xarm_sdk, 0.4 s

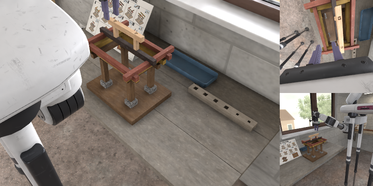R 598 229 434, 1 0 -100, 100 1 1, 32. Base. Camera 73 -469 925, 48 51 -72, 72 -69 -1
arm.set_servo_cartesian([598.4, 228.6, 434.2, 179.4, -0.2, 90.6])
arm.set_gripper_position(245)
base.move(0.0, 0.0, 0.0)

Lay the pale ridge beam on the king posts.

arm.set_servo_cartesian([573.2, 227.5, 435.8, 180.0, 0.1, 90.6])
arm.set_gripper_position(609)
base.move(0.2, 0.0, 0.0)
